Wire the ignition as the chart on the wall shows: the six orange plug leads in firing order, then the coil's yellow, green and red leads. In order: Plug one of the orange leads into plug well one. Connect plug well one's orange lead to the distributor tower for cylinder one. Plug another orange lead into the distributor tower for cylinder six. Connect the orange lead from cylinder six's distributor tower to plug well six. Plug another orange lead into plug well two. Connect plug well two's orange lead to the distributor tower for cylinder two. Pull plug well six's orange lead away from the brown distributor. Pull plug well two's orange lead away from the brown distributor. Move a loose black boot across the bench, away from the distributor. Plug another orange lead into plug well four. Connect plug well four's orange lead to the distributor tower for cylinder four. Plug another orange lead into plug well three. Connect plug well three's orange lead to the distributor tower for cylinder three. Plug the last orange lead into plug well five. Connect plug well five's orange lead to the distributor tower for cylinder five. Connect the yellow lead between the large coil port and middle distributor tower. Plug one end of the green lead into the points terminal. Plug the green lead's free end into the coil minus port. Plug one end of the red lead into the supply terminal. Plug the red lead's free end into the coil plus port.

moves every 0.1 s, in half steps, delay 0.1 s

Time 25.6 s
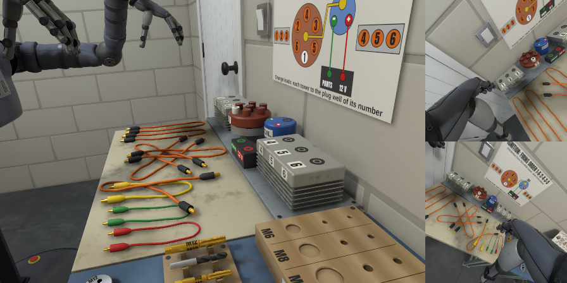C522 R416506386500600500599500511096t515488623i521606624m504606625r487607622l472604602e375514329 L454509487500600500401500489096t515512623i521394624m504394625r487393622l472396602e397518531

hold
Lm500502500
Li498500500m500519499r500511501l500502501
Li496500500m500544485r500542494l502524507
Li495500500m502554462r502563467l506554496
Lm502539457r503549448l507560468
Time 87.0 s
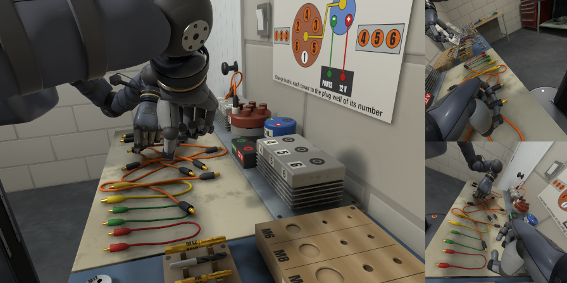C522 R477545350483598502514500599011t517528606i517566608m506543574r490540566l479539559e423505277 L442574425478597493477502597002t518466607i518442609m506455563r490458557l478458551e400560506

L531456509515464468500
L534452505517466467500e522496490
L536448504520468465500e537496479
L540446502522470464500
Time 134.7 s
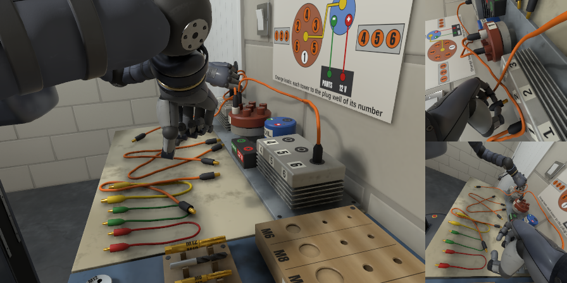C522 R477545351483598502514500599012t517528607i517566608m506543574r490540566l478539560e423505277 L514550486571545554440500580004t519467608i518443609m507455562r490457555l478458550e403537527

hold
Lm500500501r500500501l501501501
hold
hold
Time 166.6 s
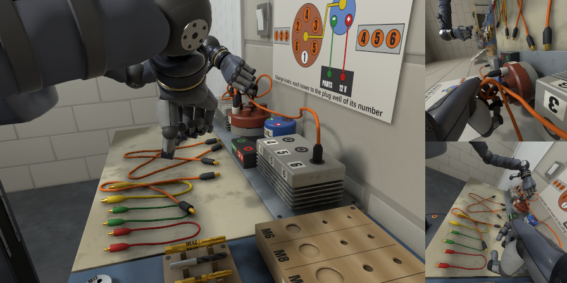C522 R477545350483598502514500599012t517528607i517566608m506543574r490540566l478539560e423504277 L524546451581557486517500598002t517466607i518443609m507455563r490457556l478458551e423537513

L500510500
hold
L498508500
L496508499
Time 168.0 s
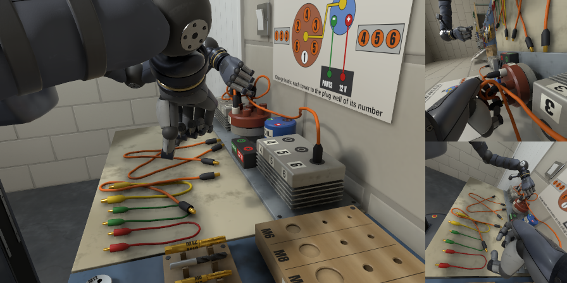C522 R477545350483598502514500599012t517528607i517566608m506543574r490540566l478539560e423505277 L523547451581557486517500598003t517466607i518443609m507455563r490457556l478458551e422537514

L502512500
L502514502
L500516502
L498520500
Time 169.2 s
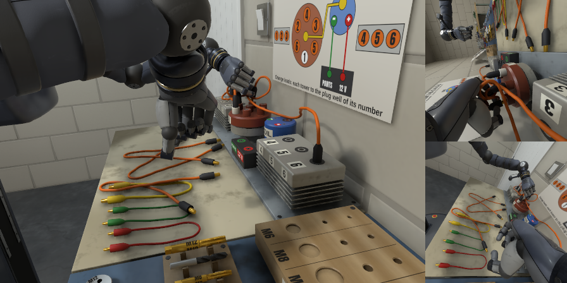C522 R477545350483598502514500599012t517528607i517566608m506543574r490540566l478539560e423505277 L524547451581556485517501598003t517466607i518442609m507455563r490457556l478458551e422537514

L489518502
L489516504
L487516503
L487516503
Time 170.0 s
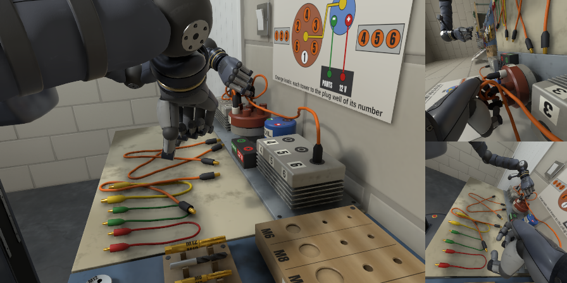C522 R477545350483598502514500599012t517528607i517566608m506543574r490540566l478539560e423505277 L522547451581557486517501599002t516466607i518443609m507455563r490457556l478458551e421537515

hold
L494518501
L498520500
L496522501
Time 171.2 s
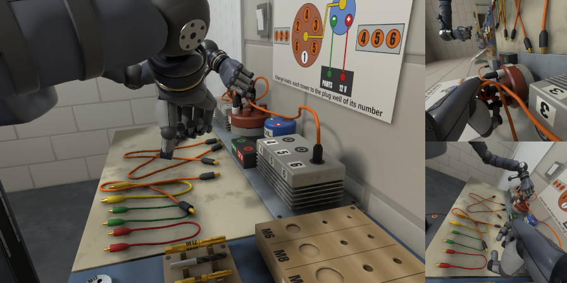C522 R477545350483599502514500599012t517528607i517566608m506543574r490540566l478539560e423505277 L523549451581557485517501598002t516466607i518442609m507455563r490457556l478458551e422538514

L494532507
L496532509
L500534510
L498534508
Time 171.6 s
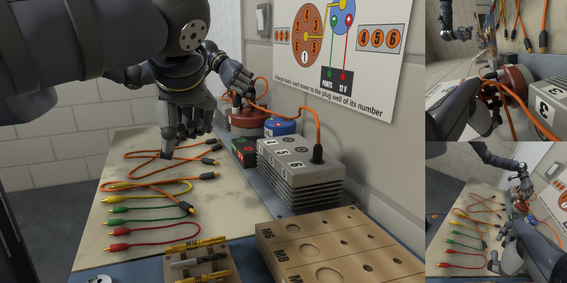C522 R477545350483599503514500599012t517528607i517566608m506543574r490540566l478539560e423505277 L523549451581557485518502598002t516466607i518442609m507455563r490457556l478458551e421538514

L499534506
hold
hold
hold
L496522501506500511500
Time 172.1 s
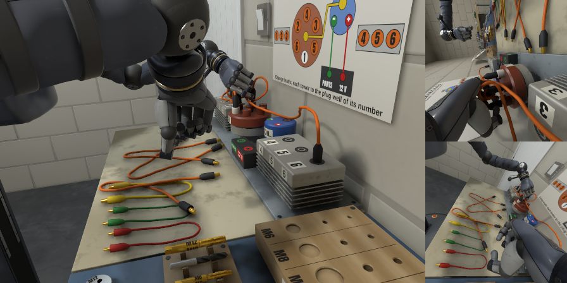C522 R477545350483599502514500599012t517528607i517566608m506543574r490540566l478539560e423505277 L523549451581557485517502598002t516466607i518442609m507455562r490457556l478458551e421538514

L494512499509500524500
L494510501510500529500
L491512504509500526500
L492516509504500517500
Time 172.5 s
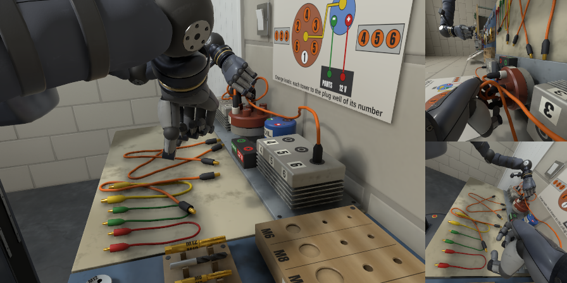C522 R477545350483598502514500599012t517528607i517566608m506543574r490540566l478539560e423505277 L523549451569572487517501598002t516466607i518442610m507455563r490457556l478458551e427533512

L496518509
L498520508503500503500
L499522506
L497524503
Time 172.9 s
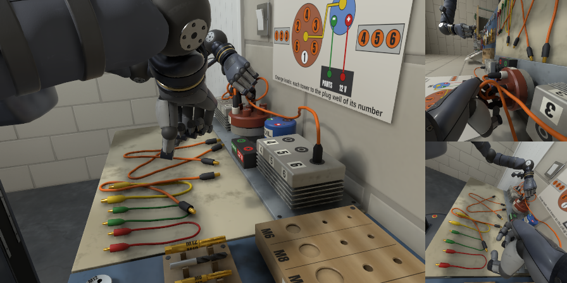C522 R477545350483599502514500599012t517528607i517566608m506543574r490540566l478539560e423505277 L523549451567573488517501598002t516466607i518442610m507455563r490457556l478458551e428532511

L493526503
L492528507
L492530509
L494532511
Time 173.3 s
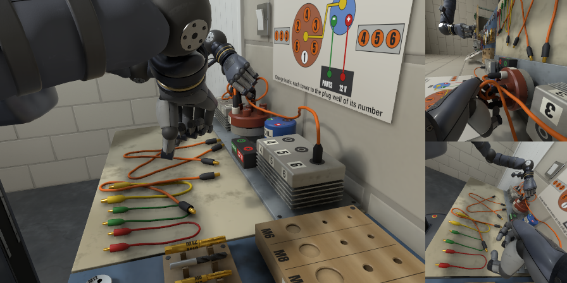C522 R477545350483598502514500599012t517528607i517566608m506543574r490540566l478539560e423505277 L523549451568572488517501598002t515466607i518442610m507455563r490457556l478458551e428532511

L497532514
L496532509
L496532507
hold
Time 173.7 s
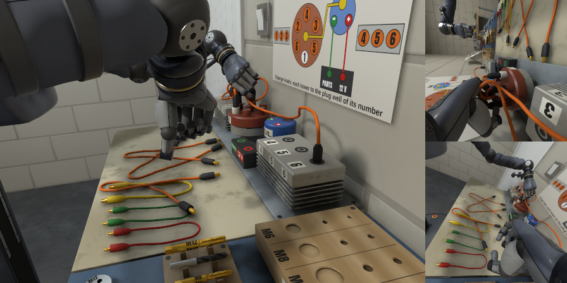C522 R477545350483599503514500599012t517528607i517566608m506543574r490540566l478539560e423505277 L523549451568572488517501598002t515466607i518442610m507455563r490457556l478458551e428532511

R503500505
hold
hold
L495524505
R502500502 L493516505
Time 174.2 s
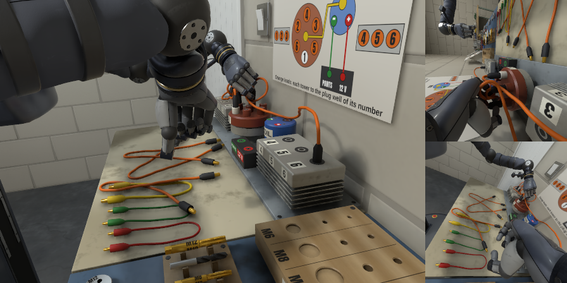C522 R477545350483599502514500599012t517528607i517566608m506543574r490540566l478539560e423505277 L523549451568573488517501598002t515466607i518442610m507455563r490457556l478458551e428532511

R502500502 L493510503
L491504502
L491502502
hold
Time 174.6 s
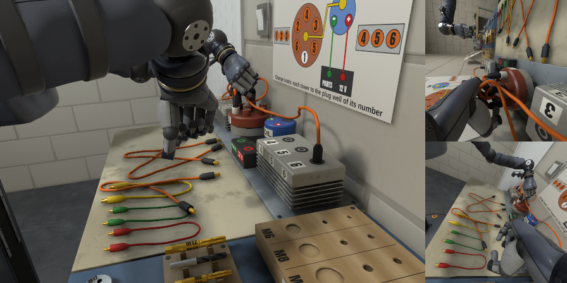C522 R477545350483598502514500599012t517528607i517566608m506543574r490540566l478539560e423505277 L523549451567573488517500598002t515466607i518442610m507455563r490457556l478458551e428532511

hold
Lt505477485i505523483m500500501
Lt504487493i503512490m500501505r499500503l500501501
Lt502499498i500499496m500501509r500504506l501502505
Lt502505501i499494498m499499508r500503509l501502508
Lt502506501i499494498m499500508
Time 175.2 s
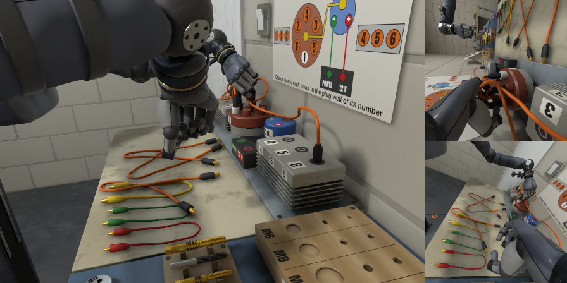C522 R477545351483598502514500599012t517528607i517566608m506543574r490540566l478539560e423505277 L522549451567574488517500599003t516466606i518440608m507457569r490459560l479460554e428532512

Lt501505500m500500504r500500506
Lt500501499i500498499m500500504r500500504
Lm500500503
L498500498
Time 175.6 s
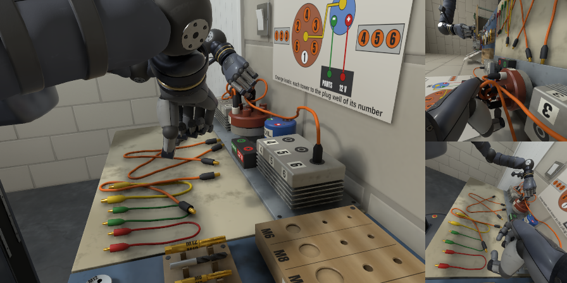C522 R477545351483598502514500599012t517528607i517566608m506543574r490540566l478539560e423505277 L522549452566574489517500599011t518471607i517434608m506457574r490460567l479460559e428532512

L498498498i500501499r500499502
L499494496
L499492496m500499501r500499501
L498492498i500502499
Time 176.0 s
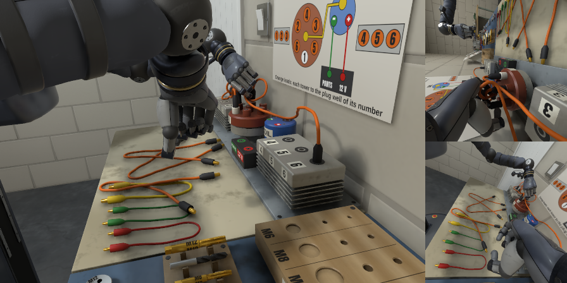C522 R477545351483598502514500599012t517528607i517566608m506543574r490540566l478539560e423505277 L522549452566574488517500599010t517471606i517434608m506457576r490460568l479460559e428531512

L498494500r500500499
Lm500500499
Li500502499r499500499
Lm500500498
Lt500496500i501505500r500500499
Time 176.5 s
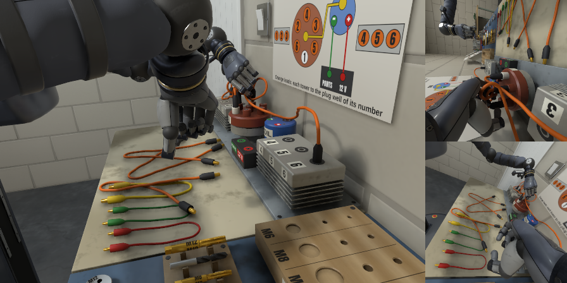C522 R477545351483598502514500599012t517528607i517566608m506543574r490540566l478539560e423505277 L522548451566574488517500598010t517470606i518435607m506457575r490460567l479460559e428531512

hold
Lt500496500i501505500
Li500505500
Lt500502500i500506500
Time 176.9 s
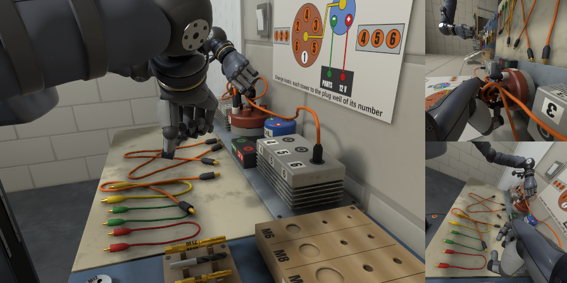C522 R477545351483598502514500599012t517528607i517566608m506543574r490540566l478539560e423505277 L522548451566574489517500598004t518467607i518440609m506456574r490460566l479460559e428531512

Lt500498498i501505497
Lt501487493i503514491m500500497r500500497l500500498
Lt503478488i505520485
Lt503476485i505523482m500500497r500500497l500500497
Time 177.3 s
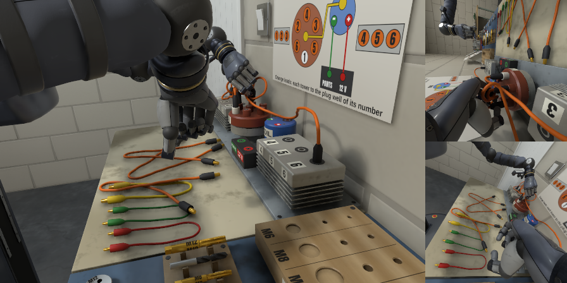C522 R477545351483598502514500599012t517528607i517566608m506543574r490540566l478539560e423505277 L522548451566574489517500599004t518467607i518441609m506456572r490460564l479460558e428531512

Lt503476485m500500497r500500497
Lt502479488i504520486m500500497r500500497l501499498
Lt502480488m500500497r500500497l501499498
Lt503477486i505522484m500500497r500500497l500499498
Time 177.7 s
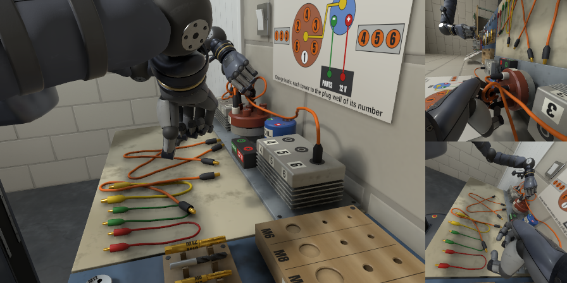C522 R477545351483598502514500599012t517528607i517566608m506543574r490540566l478539560e423505277 L522548451566574489517500599003t518467607i519442609m506456568r490460561l479460555e428531512

L500502500t503475484i505524482m500500497l500500498
L502508500t503477485i505522483m500500497r500499497l500500498
L502510500t502481488i504519487m500500497l500499498
L502512502t502483490i504517489r500499498l500499498
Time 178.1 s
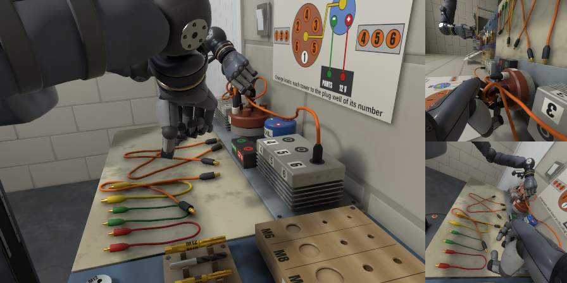C522 R477545351483599502514500599012t517528607i517566608m506543574r490540566l478539560e423505277 L522548451567574488517500599003t517467607i518441609m506456564r490459557l478459552e428531512

L503514505t502480488i504519487m500499498r500499499
L505516507t503478487i505521485
L507518506t503476485i505523483r499498499
L507520504t504475484i506524482
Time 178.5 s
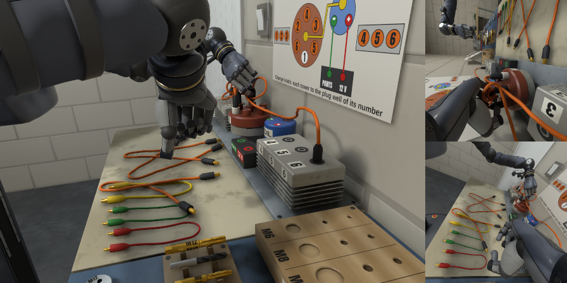C522 R477545350483599502514500599012t517528607i517566608m506543574r490540566l478539560e423505277 L522548451567573488517500598004t517467607i518441609m506455563r490458556l478458551e428531512

L508522502
L506524501
L504526501
L503528505
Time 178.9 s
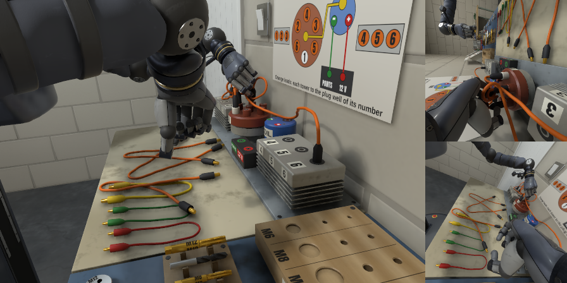C522 R477545350483599502514500599012t517528607i517566608m506543574r490540566l478539560e423505277 L522548451567573488517500599004t517467607i518441609m506455563r490457556l478458551e428532511

L503530507
L506530509
L507530508
L507530506
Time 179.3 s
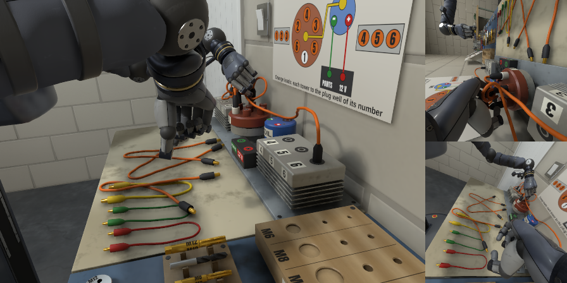C522 R476545350483599502514500599012t517528607i517566608m506543574r490540566l478539560e423505277 L522548451567573488517500598004t517467607i518441609m506455563r490457556l478458551e428532511

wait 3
L509524506
L509520506
L509520508
L506522511
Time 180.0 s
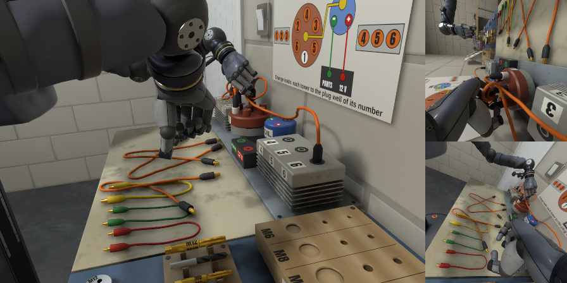C522 R477545350483599502514500599012t517528607i517566608m506543574r490540566l478539560e423505277 L522548451567573488518500598004t517467607i518441609m506455563r490457556l478458551e428532511

L504522511
L503524507
L503526503
L506526501
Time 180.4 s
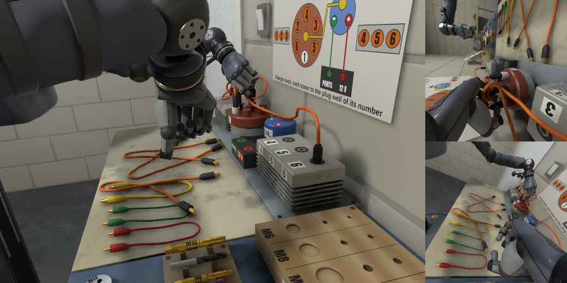C522 R477545350483599502514500599012t517528607i517566608m506543574r490540566l478539560e423505277 L522548452567573488517500598004t517467607i518441609m506455562r490457556l478458551e428532512

L509528504
L511530506
L509530506
L507530508
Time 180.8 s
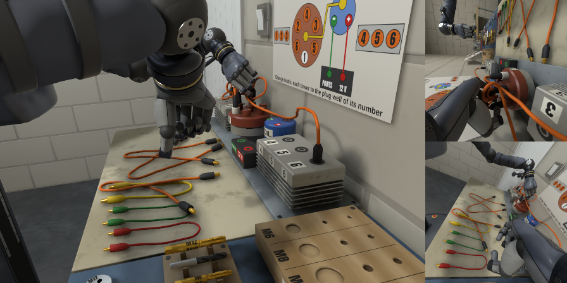C522 R476545350483599502514500599012t517528607i517566608m506543574r490540566l478539560e423505277 L522548451567573488517500598004t517467607i518441609m506455562r490457556l478458551e428532511

hold
hold
hold
L505524503502488502500
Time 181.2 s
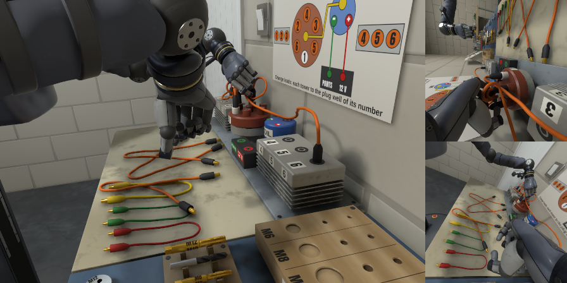C522 R476545350483599502514500599012t517528607i517566608m506543574r490540566l478539560e423505277 L522548451567573488517500598004t517467607i518441609m506455562r490457556l478458551e428532511

L504518499502480502500
L504518499502496502500
L503520503502516502500
L503520503500526502500
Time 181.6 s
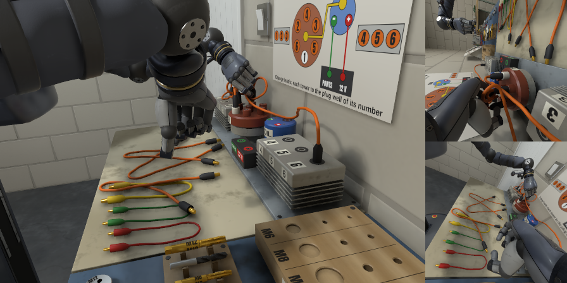C522 R477545351483599502514500599012t517528607i517566608m506543574r490540566l478539560e423505277 L522548451567573490515500599004t517467607i518442608m506455562r490457556l478458551e428532512

L504522501500524502500
L504524501500506502500e500500498
L504526501502486502500
L504528499502474502500
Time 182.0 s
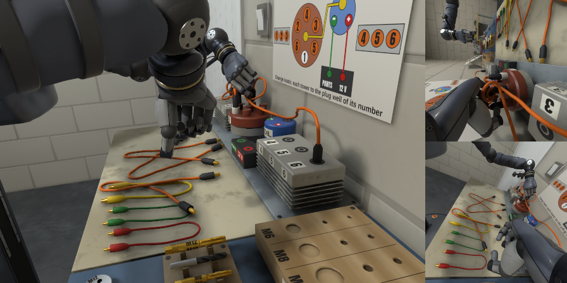C522 R477545351483599502514500599012t517528607i517566608m506543574r490540566l478539560e423504277 L522548451567573487519500598004t516467607i518442608m506455562r490457556l478458551e428531512

L506528501502476502500
L505528503501496504500
L505528503501514504500
L503528503502514502500
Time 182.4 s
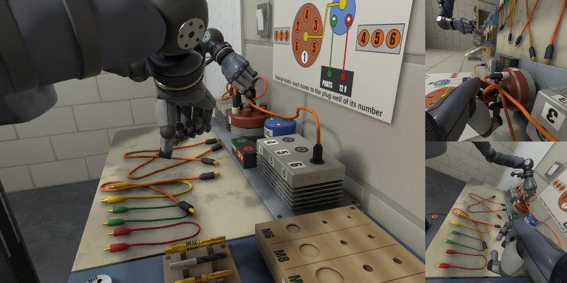C522 R476545350483599502514500599012t517528607i517566608m506543574r490540566l478539560e423504277 L522548451568573490515500599004t516468608i518442608m506455562r490457556l478458551e428531512

hold
hold
L503522503
L502516502
L502510502
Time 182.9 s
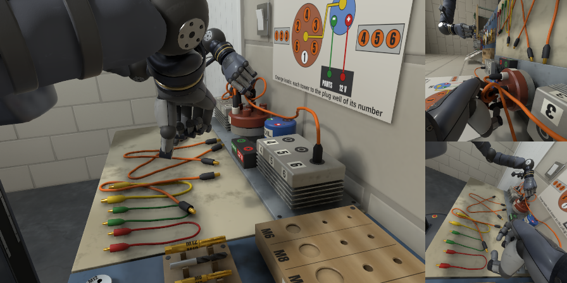C522 R477545350483599502514500599012t517528607i517566608m506543574r490540566l478539560e423504277 L522548451568573488517500599004t516468608i518442608m506455562r490457556l478458551e428531512

L502506502
L502504502
hold
hold
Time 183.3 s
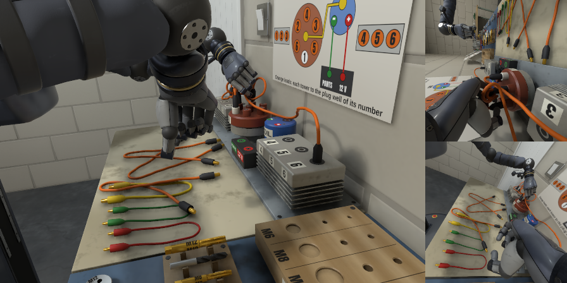C522 R477545350483598502514500599012t517528607i517566608m506543574r490540566l478539560e423504277 L522548451567574489517500599004t516468608i518442608m506455562r490457556l478458551e428531512

Lt505477485i505520486m500500501r500500501l500500501
L502502502t503487491i502510493m500501505r500501504l501501503
Lt502499498i500497498m500501509r500502508l501502507
L500500502t502505499i499492500m500500507r500501505l500502504
L489484502t502506500i499492501m500500504l500501502
L477466503i499493500m500500502r500500502l500500502
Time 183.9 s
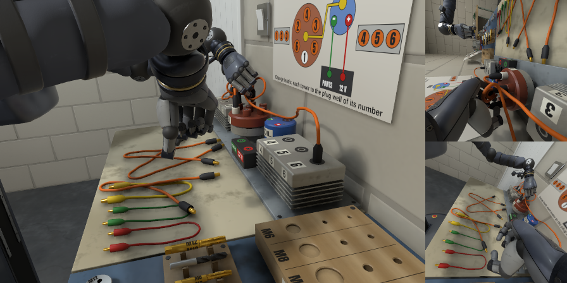C522 R477545351483598502514500599012t517528607i517566608m506543574r490540566l478539560e423504277 L522548451566574489517500599008t517470606i518436608m506456570r490459562l478461556e428530513

L466448505t500501500m500500504
L458438505m500500503r500500502
L456428507i500501500r500500502l501500501
L458428505i500502501
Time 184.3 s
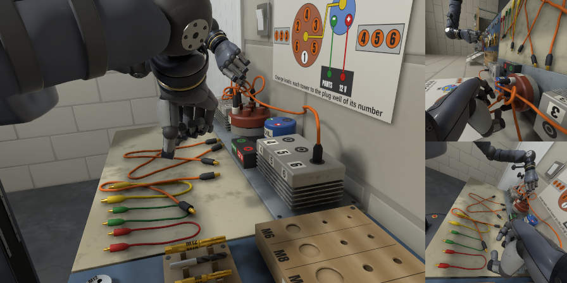C522 R477545351483598502514500599012t517528607i517566608m506543574r490540566l478539560e423504277 L515538452567574489517500599013t518472607i517431607m506457574r490459564l478461558e426528517

L473454502r500501501l500500501
L489486502i500502500
hold
hold
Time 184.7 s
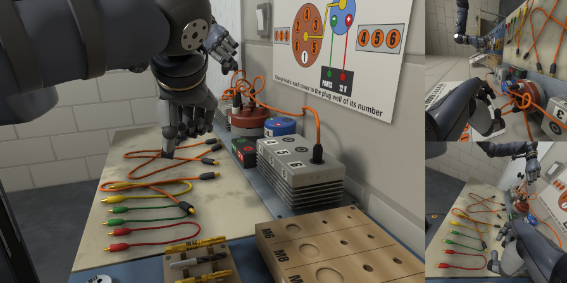C522 R477545351483598502514500599012t517528607i517566608m506543574r490540566l478539560e423504277 L509528453567574489517500599012t518472607i517433608m506457574r490460566l478461559e424524520

hold
hold
L519526498500500498500
L540552496499500496500e508516483
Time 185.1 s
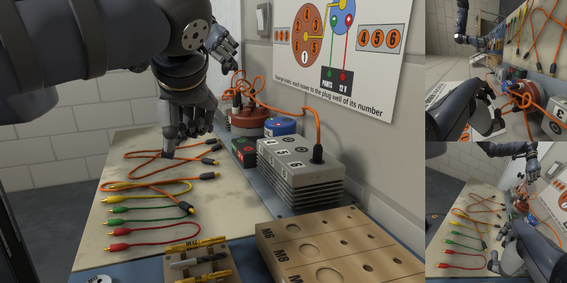C522 R477545351483598502514500599012t517528607i517566608m506543574r490540566l478539560e423504277 L510529453567573489517500599012t518472607i517434608m506457574r490460566l478461559e425525519

L544560495499500496500
L540552496499500496500
L529542496499500496500
L523534497
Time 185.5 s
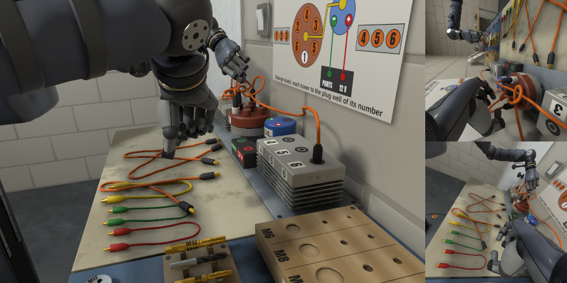C522 R477545351483598502514500599012t517528607i517566608m506543574r490540566l478539560e423504277 L519541452569572488517500598012t518472607i517434608m506457574r490460566l478461559e427529515

L519528496
L517522497
L511512498
L502504500
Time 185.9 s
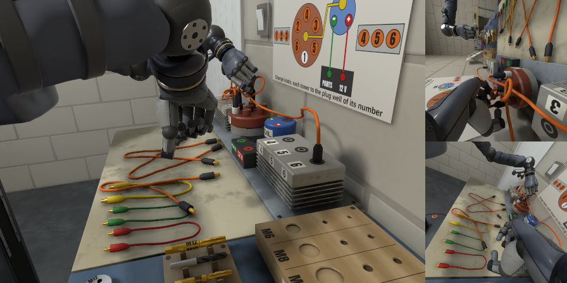C522 R477545351483598502514500599012t517528607i517566608m506543574r490540566l478539560e423504277 L523546451569571488517500598012t518472607i517434608m506457574r490460566l478461559e428530512

hold
hold
hold
hold
hold
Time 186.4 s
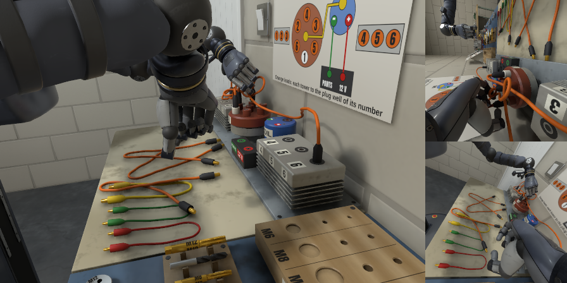C522 R477545351483598502514500599012t517528607i517566608m506543574r490540566l478539560e423504277 L523546451569571488517500599012t518472607i517434608m506457574r490460566l478461559e428531512

Lr500500501
L502500500t500498500i500501500
L504500501t500494498i501506498m500500499r500500499l501500499
Lt500497500i500503500m500500501r500500499l501500500
Lt500494498i501506498m500500499r500500499l501500499
L502500500t500503501i500500501m499500500
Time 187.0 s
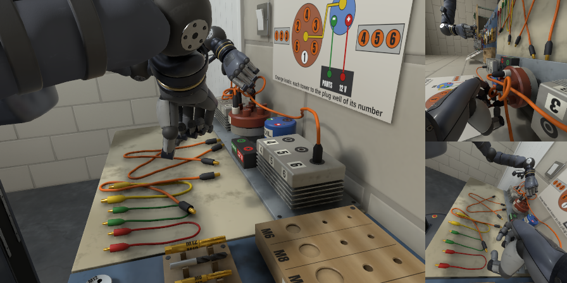C522 R477545350483598502514500599012t517528607i517566608m506543574r490540566l478539560e423504277 L523546452569571488517500599005t518467606i518438607m506457573r490460565l479461559e428530512

Lt500500499i500503499m500500501l500501500
Lt500502501i500498501r500500501l500500501
Lt500497501i501504501l500500501
Lt500496501
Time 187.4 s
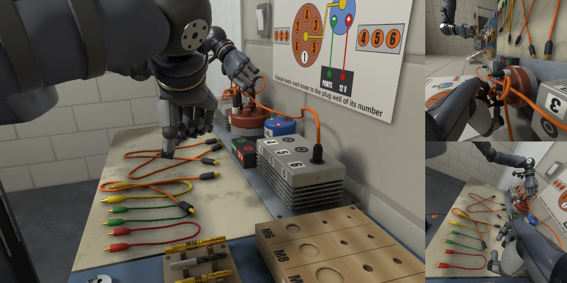C522 R477545351483598502514500599012t517528607i517566608m506543574r490540566l478539560e423504277 L524546452569571488517500599005t518468606i518439608m506457574r490460566l479461559e428530512

Lt500496500i500505500
Lt501495497i501506496r500500499
Lt502486492i503514491m500500497r500500497l500500498
Lt503478486i505521485
Lt503477485i505522484m500500497r500500497l501500497
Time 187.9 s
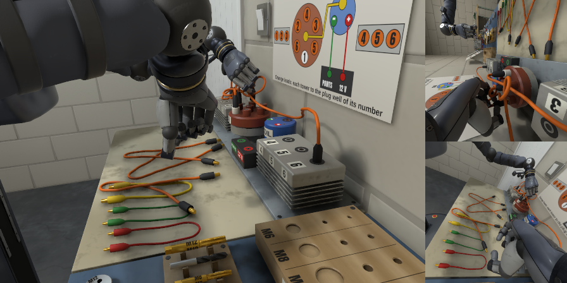C522 R477545351483598502514500599012t517528607i517566608m506543574r490540566l478539560e423504277 L524546452570571488517500599002t518466607i518441608m506457572r490460564l479461558e428530512

Lm500500497r500500497
Lm500500497r500500497l501499498
Lm500500497r500500497l501499498
Lm500500497l500500498
L502502500i505523484m500500497r500499497l500500498
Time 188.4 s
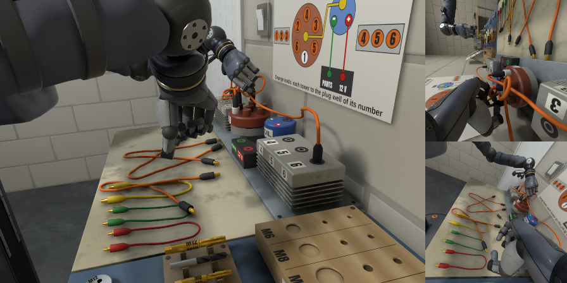C522 R477545351483598502514500599012t517528607i517566608m506543574r490540566l478539560e423504277 L524546452569571488517500599002t518465607i518441608m507457568r490460560l479460555e428530512

L504504501
L503506503m500499497r500499498l500499498
L503508505
L503510507
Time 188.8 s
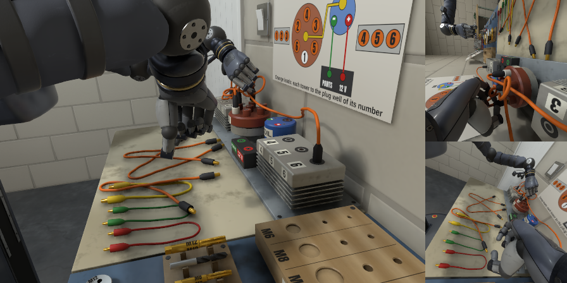C522 R477545350483599502514500599012t517528607i517566608m506543574r490540566l478539560e423504277 L524546452570571488517500598002t517465607i518440608m507456564r490459557l479459552e428531512

L501510504m500499499r500499499l500499499
L500512502
L502514500
L504516501r499498499
